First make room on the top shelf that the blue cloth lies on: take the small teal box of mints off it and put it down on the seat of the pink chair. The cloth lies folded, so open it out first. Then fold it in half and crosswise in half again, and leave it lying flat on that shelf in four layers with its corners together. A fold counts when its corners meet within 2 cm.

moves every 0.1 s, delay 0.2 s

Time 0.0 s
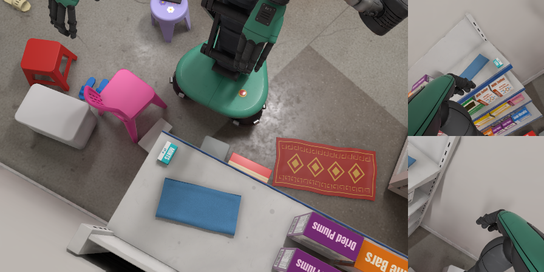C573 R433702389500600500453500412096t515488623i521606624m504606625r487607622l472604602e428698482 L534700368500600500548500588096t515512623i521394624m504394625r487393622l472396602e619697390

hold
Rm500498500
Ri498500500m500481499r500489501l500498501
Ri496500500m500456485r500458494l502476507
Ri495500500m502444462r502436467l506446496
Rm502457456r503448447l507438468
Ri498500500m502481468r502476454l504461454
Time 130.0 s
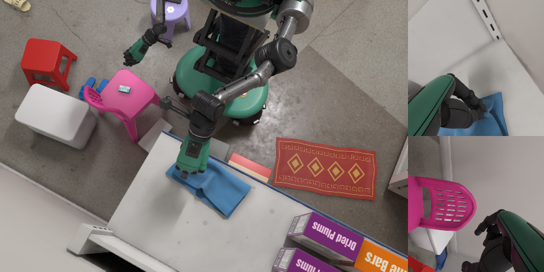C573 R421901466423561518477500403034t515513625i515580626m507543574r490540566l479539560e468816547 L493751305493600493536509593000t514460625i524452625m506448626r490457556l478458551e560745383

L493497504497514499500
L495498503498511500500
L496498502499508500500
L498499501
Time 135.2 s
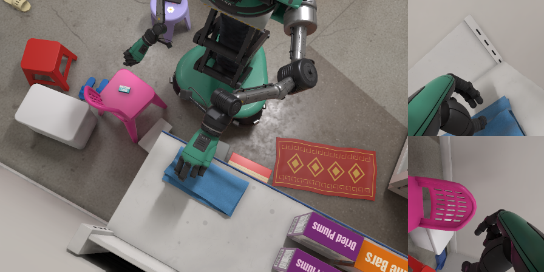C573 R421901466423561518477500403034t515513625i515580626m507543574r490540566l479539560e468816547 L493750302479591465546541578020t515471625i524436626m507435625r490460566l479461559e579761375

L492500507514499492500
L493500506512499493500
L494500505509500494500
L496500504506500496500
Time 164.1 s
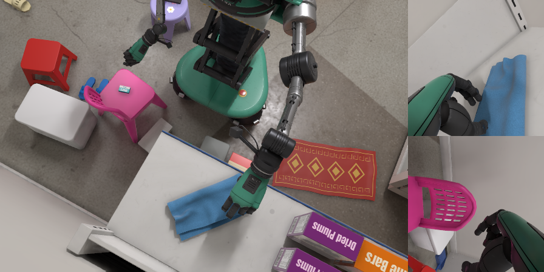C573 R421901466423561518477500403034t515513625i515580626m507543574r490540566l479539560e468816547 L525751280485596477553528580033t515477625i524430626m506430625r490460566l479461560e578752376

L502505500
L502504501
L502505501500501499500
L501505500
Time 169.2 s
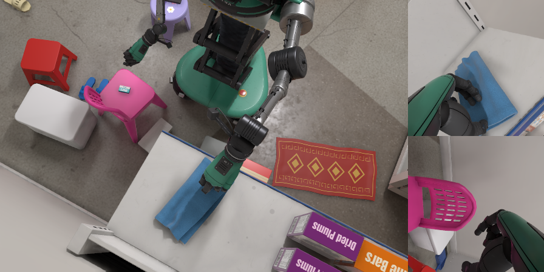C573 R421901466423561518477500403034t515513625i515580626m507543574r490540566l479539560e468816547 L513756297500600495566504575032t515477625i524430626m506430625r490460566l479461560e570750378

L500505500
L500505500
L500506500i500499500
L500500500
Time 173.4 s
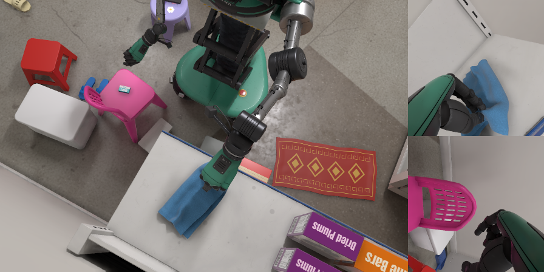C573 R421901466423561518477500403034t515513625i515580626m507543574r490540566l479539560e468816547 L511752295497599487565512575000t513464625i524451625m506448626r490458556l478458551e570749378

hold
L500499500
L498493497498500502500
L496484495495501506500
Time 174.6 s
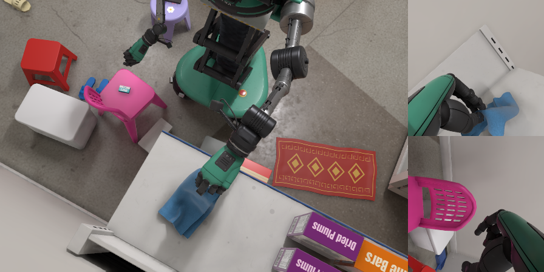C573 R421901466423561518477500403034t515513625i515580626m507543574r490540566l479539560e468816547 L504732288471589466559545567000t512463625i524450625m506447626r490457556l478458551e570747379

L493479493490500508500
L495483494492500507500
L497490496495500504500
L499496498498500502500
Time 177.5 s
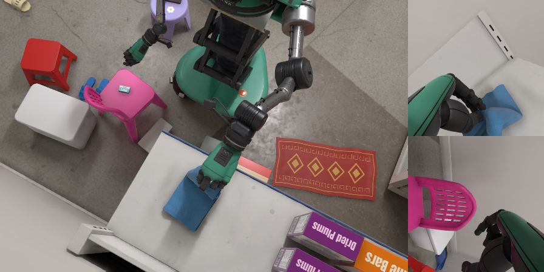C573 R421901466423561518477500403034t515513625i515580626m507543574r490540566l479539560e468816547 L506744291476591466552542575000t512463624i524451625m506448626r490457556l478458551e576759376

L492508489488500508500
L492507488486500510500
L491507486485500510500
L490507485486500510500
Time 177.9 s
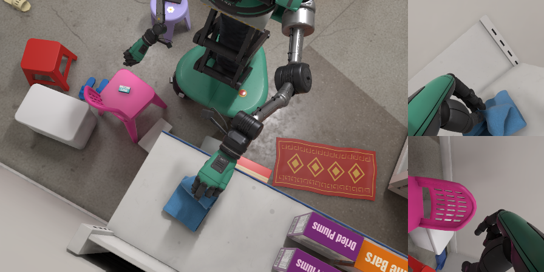C573 R421901466423561518477500403034t515513625i515580626m507543574r490540566l479539560e468816547 L501748285466580452547559566000t512462624i524450625m506447626r490457556l478458551e578769375

L490507487487500509500
L492506490489500507500
L495504492492500506500
hold
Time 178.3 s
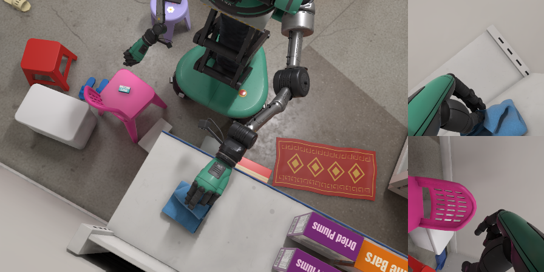C573 R421901466423561518477500403034t515513625i515580626m507543574r490540566l479539560e468816547 L497750279457567439539574554000t512462624i524450626m506447626r490457556l478458551e578775376

L499501499
hold
hold
L501496502502500498500
L503492505506500496500
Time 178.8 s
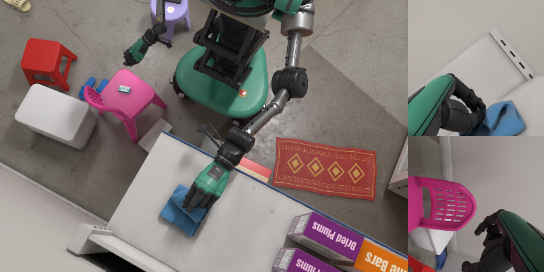C573 R421901466423561518477500403034t515513625i515580626m507543574r490540566l479539560e468816547 L496750278454562436536578551000t512462624i524450626m506447626r490457556l478458551e578778377

L506488507510499493500
L507486509512499491500
L507485511513499490500
L507487512514499490500
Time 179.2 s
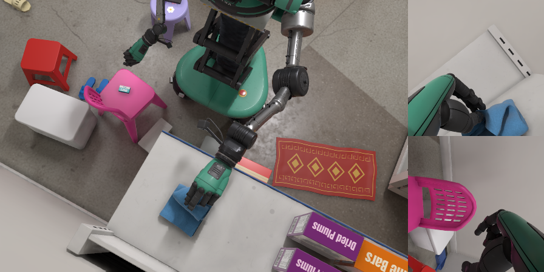C573 R421901466423561518477500403034t515513625i515580626m507543574r490540566l479539560e468816547 L498747280460571443541570559000t512462624i524450625m506447626r490457556l478458551e577774376

L508491512515500490500
L510495513515500490500
L510499515514500490500
L511503515514500490500
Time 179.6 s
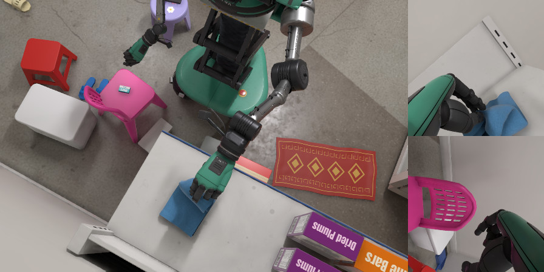C573 R421901466423561518477500403034t515513625i515580626m507543574r490540566l479539560e468816547 L501744286472587459549550571000t512462624i524451625m506448626r490457556l478458551e574762376

L509505514513500491500
L508505513512500492500
L508507512510500493500
L508509512509500494500
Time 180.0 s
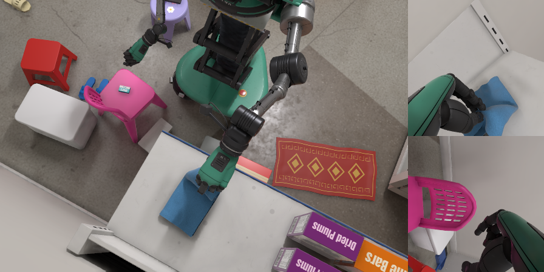C573 R421901466423561518477500403034t515513625i515580626m507543574r490540566l479539560e468816547 L507746293486597479555526579000t512463625i524451625m506448626r490457556l478458551e570752378

L508510511508500495500
L507509509506500496500
L504506505504500497500
hold
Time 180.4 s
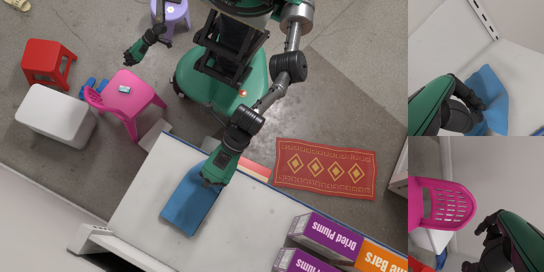C573 R421901466423561518477500403034t515513625i515580626m507543574r490540566l479539560e468816547 L510750298493599489557513581000t512463625i524451625m506448626r490457556l478458551e571752378

hold
hold
L497497496496500502500
L493496490493500505500
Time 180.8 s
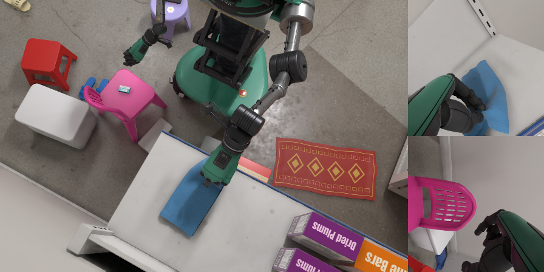C573 R421901466423561518477500403034t515513625i515580626m507543574r490540566l479539560e468816547 L510751298494599491557511582000t512463625i524451625m506448626r490457556l478458551e570751378

L490495485490500508500
L487494481487500509500e506510498
L487496480485500510500
L488499482484500511500
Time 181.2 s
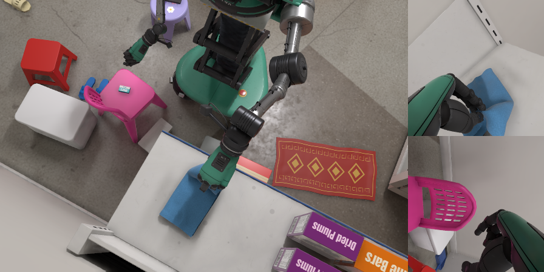C573 R421901466423561518477500403034t515513625i515580626m507543574r490540566l479539560e468816547 L506748292484596477555528579000t512463624i524451625m506448626r490457556l478458551e571754377

L489501484484500511500
L491503486484500511500
L491504487484500511500
L491505487484500511500
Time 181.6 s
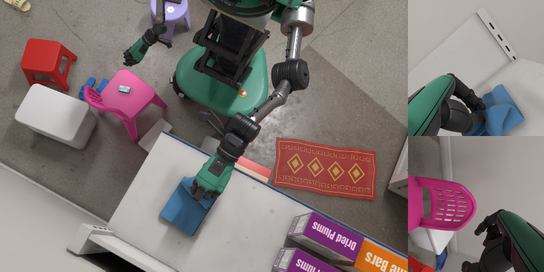C573 R421901466423561518477500403034t515513625i515580626m507543574r490540566l479539560e468816547 L501748285472587459549550571000t512462624i524451625m506448626r490457556l478458551e574761376

L491506487485500511500
L491506488486500510500
L493505490489500507500
L495503493492500505500
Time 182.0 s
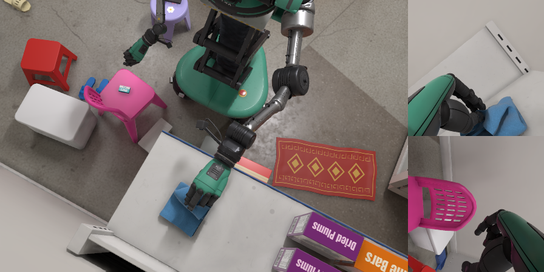C573 R421901466423561518477500403034t515513625i515580626m507543574r490540566l479539560e468816547 L497749279460570442540571558000t512462624i524451625m506448626r490457556l478458551e577772376

hold
hold
L501500500499500501500
hold
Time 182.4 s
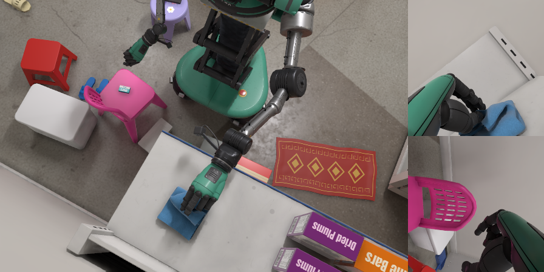C573 R421901466423561518477500403034t515513625i515580626m507543574r490540566l479539560e468816547 L495750276456562435535578551000t512462624i524451625m506447626r490457556l478458551e576776376

hold
hold
L501496503504500497500
L503492506508500495500
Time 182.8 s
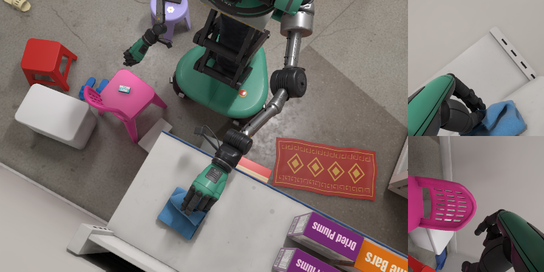C573 R421901466423561518477500403034t515513625i515580626m507543574r490540566l479539560e468816547 L495750276455561435535579550000t512462624i524451625m506447626r490457556l478458551e576776376

L506487508511500493500
L508485509513500491500
L508485511515500489500
L508488513516500489500
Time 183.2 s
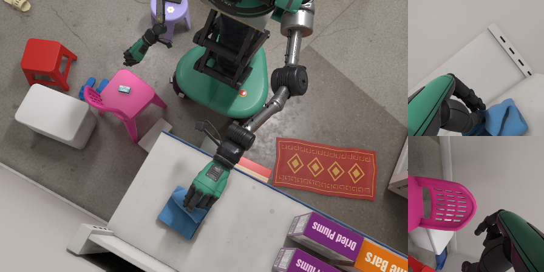C573 R421901466423561518477500403034t515513625i515580626m507543574r490540566l479539560e468816547 L497747279461572443541569560000t512462624i524451625m506448626r490457556l478458551e576771376

L509493515516500489500
L510498515516500489500
L509502513515500490500
L508504512514500491500
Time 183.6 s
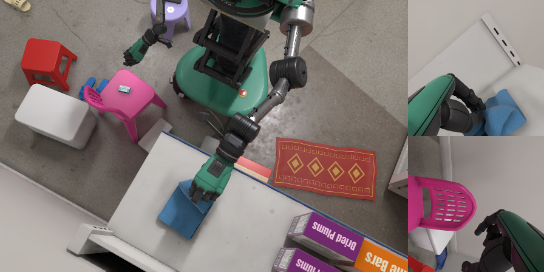C573 R421901466423561518477500403034t515513625i515580626m507543574r490540566l479539560e468816547 L502744286475590464551543574000t512462624i524451625m506448626r490457556l478458551e571756377

L508507513512500492500
L508508512509500494500
L506509508505500496500
L504508504501500499500
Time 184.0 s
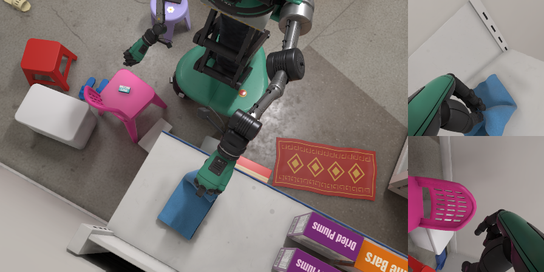C573 R421901466423561518477500403034t515513625i515580626m507543574r490540566l479539560e468816547 L505747291485597479555526580000t512462624i524451625m506448626r490457556l478458551e568750379

L498505496494500504500
L493502489488500508500
L491502487485500510500
L491503487484500511500e517528496
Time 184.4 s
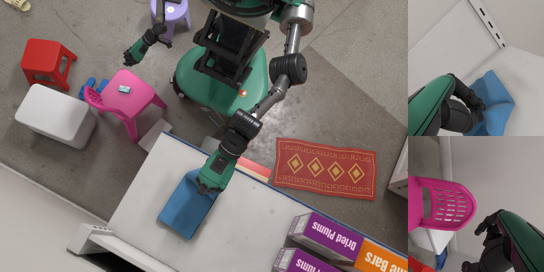C573 R421901466423561518477500403034t515513625i515580626m507543574r490540566l479539560e468816547 L505749290482595473554532578000t512462624i524451625m506448626r490457556l478458551e572757376

L492504488484500511500
L492504489484500511500
L492505490484500511500
L493505490485500510500
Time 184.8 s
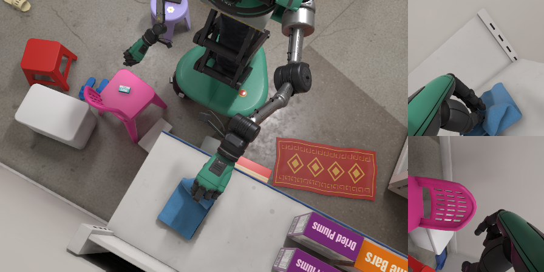C573 R421901466423561518477500403034t515513625i515580626m507543574r490540566l479539560e468816547 L500750284468582453546557568000t512462624i524451625m506448626r490457556l478458551e578769375

L495504492489500508500
L496502494492500506500
L498501497
L499501499498500501500
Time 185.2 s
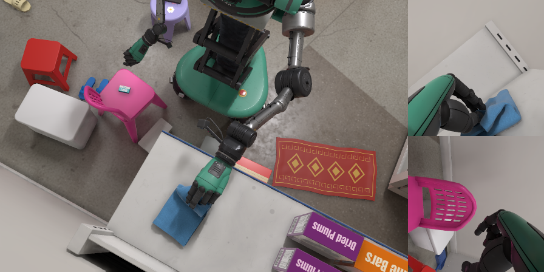C573 R421901466423561518477500403034t515513625i515580626m507543574r490540566l479539560e468816547 L498751280459570441539572558000t512462624i524451625m506448626r490457556l478458551e580775376

hold
hold
L500492499503501498500
L500485498506502496500
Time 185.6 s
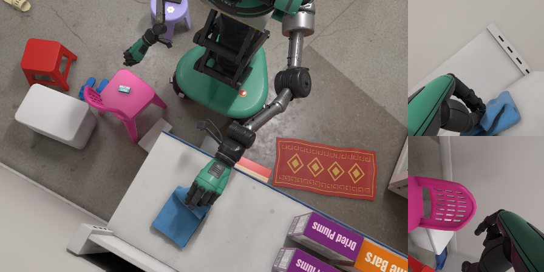C573 R421901466423561518477500403034t515513625i515580626m507543574r490540566l479539560e468816547 L498751280458567439538574555000t512462624i524451625m506448626r490457556l478458551e580777376

L500480498507502496500
L499483498506501496500
L497491496502501499500
L495501494497501502500
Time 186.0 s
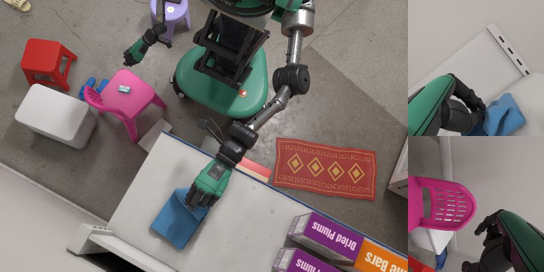C573 R421901466423561518477500403034t515513625i515580626m507543574r490540566l479539560e468816547 L498746279460574445543568560000t512462624i524451625m506448626r490457556l478458551e577769376

L495509492494500504500
L495512492493500505500
L495512493494500505500
L495509494494500504500
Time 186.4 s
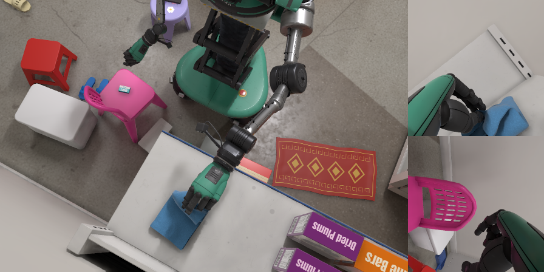C573 R421901466423561518477500403034t515513625i515580626m507543574r490540566l479539560e468816547 L495748276457569442541572556000t512462624i524451625m506448626r490457556l478458551e574769376

L497505496
hold
hold
hold
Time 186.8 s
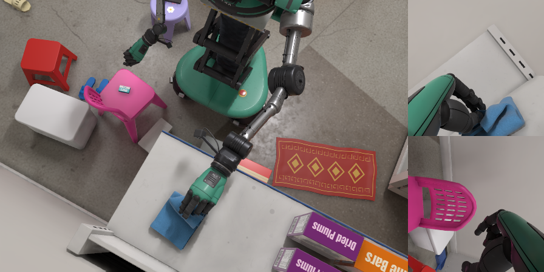C573 R421901466423561518477500403034t515513625i515580626m507543574r490540566l479539560e468816547 L494750274455564438538576552000t512462624i524451625m506448626r490457556l478458551e574772376

L499500498499500501500
L498501496498501501500
L497500495498501501500
L497500495498501502500
L498500497
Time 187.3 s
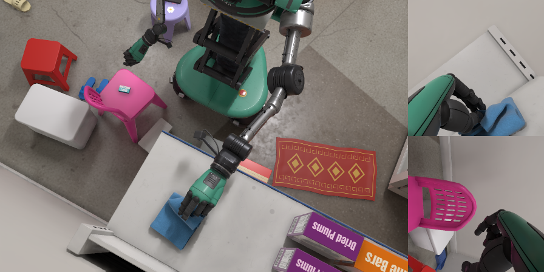C573 R421901466423561518477500403034t515513625i515580626m507543574r490540566l479539560e468816547 L493750273454563437538578550000t512462624i524451625m506448626r490457556l478458551e573771376

hold
L500499500
hold
L499499499
L497497497499501500500
L496493495499503500500
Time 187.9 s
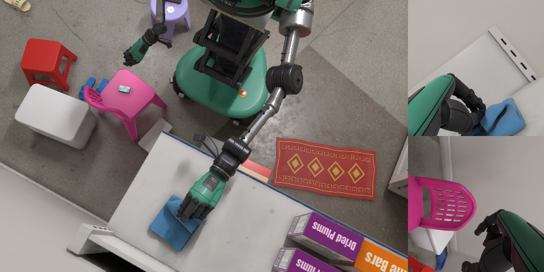C573 R421901466423561518477500403034t515513625i515580626m507543574r490540566l479539560e468816547 L492750272452561437537579549000t512462624i524451625m506448626r490457556l478458551e572770377

L498495496499502500500
L499497499
hold
hold
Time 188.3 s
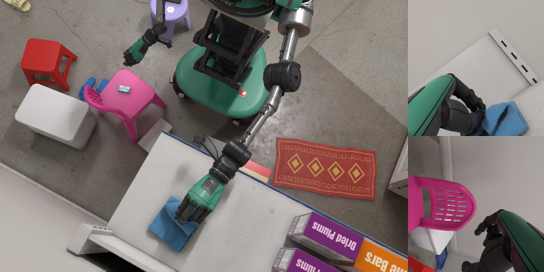C573 R421901466423561518477500403034t515513625i515580626m507543574r490540566l479539560e468816547 L491748270451561437538579547000t512462624i524451625m506448626r490457556l478458551e569766377

hold
Lt506476489i497509496m500509493r500501502l500501501
Lt504498498i500492500m501494498r500501504l501502505
Lt503514500i500483500m500484499r500503507l501503506
Lt503517501i501481500m499483500r500502508l501502507
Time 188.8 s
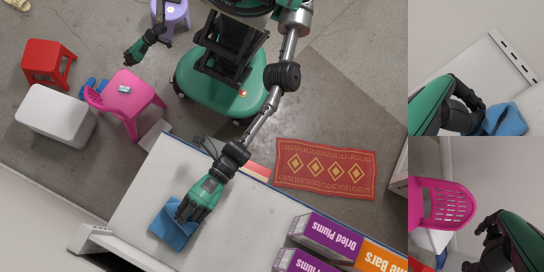C573 R421901466423561518477500403034t515513625i515580626m507543574r490540566l479539560e468816547 L491748270451561437538580547000t513461624i524449626m507445625r490458558l478459552e569766377

Lt502518501i499483499m499486501
Lt500507500i500492499m500495500r500500502
Li500498500r500500501
Lt499499500r500500501l500500501
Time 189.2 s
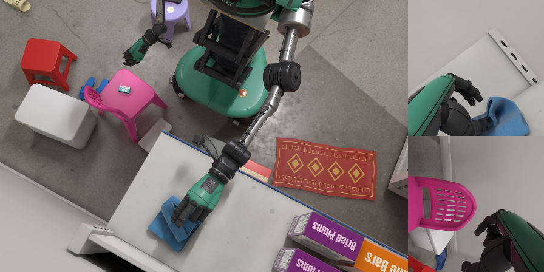C573 R421901466423561518477500403034t515513625i515580626m507543574r490540566l479539560e468816547 L491748270451560437538580547033t516477624i524429625m506429625r490460565l479461559e569766377

Lm500501500
Li500501500
hold
L500498500500500501500
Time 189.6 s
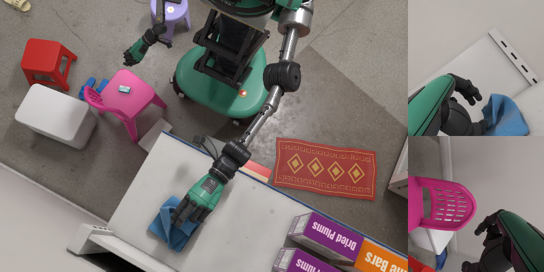C573 R421901466423561518477500403034t515513625i515580626m507543574r490540566l479539560e468816547 L491748270451560437538580547033t515477624i524429625m506430625r490460566l478461560e569766377

L500490499498500502500
L500482499496501504500
L502479505
L506481513500500501500
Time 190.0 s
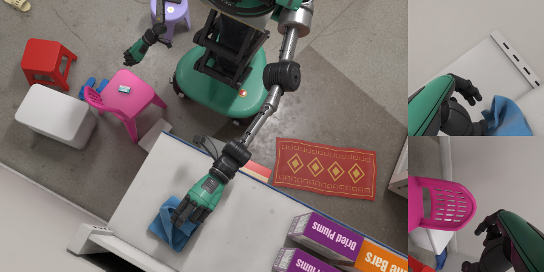C573 R421901466423561518477500403034t515513625i515580626m507543574r490540566l479539560e468816547 L491746270450558436536581546033t515477624i524429625m506430625r490460566l478461560e568766377

L513486526504498497500
L519491537509497494500
L523493542511497492500e533510497
L523493544512497492500e530502498
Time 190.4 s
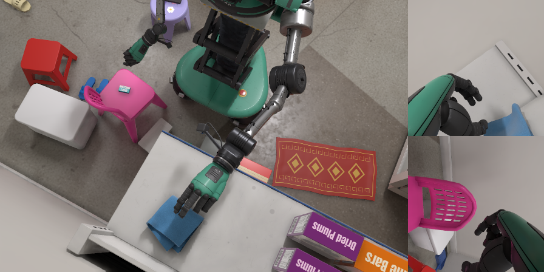C573 R421901466423561518477500403034t515513625i515580626m507543574r490540566l479539560e468816547 L494739277451560437536580548032t515477624i524430625m506430625r490460566l478461560e574768376

L523494545512498492500
L522495544513498491500
L522494544513498491500
L522493544513498491500
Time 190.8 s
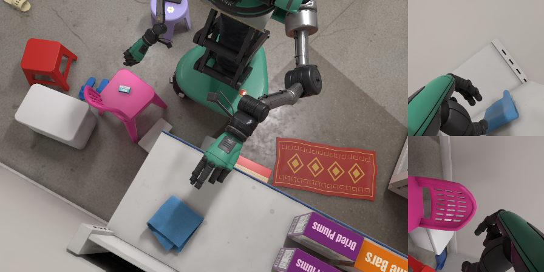C573 R421901466423561518477500403034t515513625i515580626m507543574r490540566l479539560e468816547 L505737296461574446542567562032t515477624i524430625m506430625r490460566l478461560e587772375

L521494541512498492500
L519495536511498492500
L514496527508498494500
L510497519506499495500
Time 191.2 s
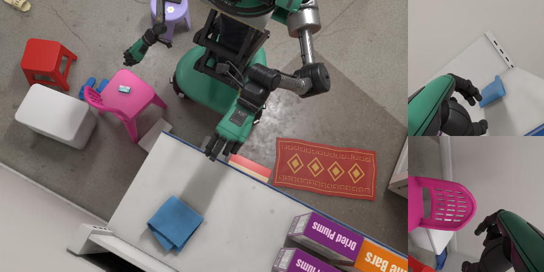C573 R421901466423561518477500403034t515513625i515580626m507543574r490540566l479539560e468816547 L516735316473587459546549574032t515477624i524430625m506430625r490460566l478461560e593768375

L505498510504500497500
hold
L500500501
hold
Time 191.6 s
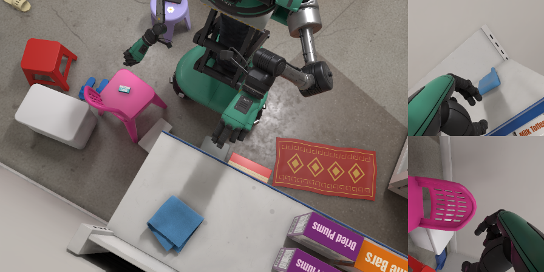C573 R421901466423561518477500403034t515513625i515580626m507543574r490540566l479539560e468816547 L519734321477590464547543577032t515477624i524430625m506430625r490460566l478461560e594766375

L500500498t500498500i500503500m500502500
L497501490497501502500t500492500i500508500m500508500
L494502479494502504500t500497500i500501500m500501500
L491505467492502506500t501486496i499506498m500506498r500500498l501499498
L489505458489503508500t500498500i500504500m500503500r500499500l501500500e500510501
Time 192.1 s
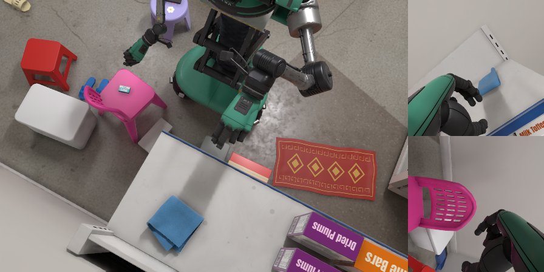C573 R421901466423561518477500403034t515513625i515580626m507543574r490540566l479539560e468816547 L518734320476590463547544576028t515475624i524432625m506432625r490460566l478461560e594766375

L487507453487504509500t500498501i500504501r500500501
L487506452486504509500i500502501m500502501r500500501l500500501
L486507451486503509500t500498501i500502500m500502501
L486507450486503510500t501488496i499507498m500506498r500500498l500500499
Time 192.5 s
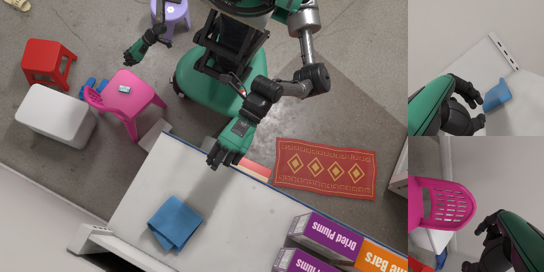C573 R421901466423561518477500403034t515513625i515580626m507543574r490540566l479539560e468816547 L512736300464579450545561565016t515469624i524438626m506437625r490460566l479461560e591771375

L486508453486504510500t500498500i500501500m500501500r500500499l500500499
L487508458487503509500r500500501l501500500
L487510466491501506500m500498501r500500501l500500501
L487512473
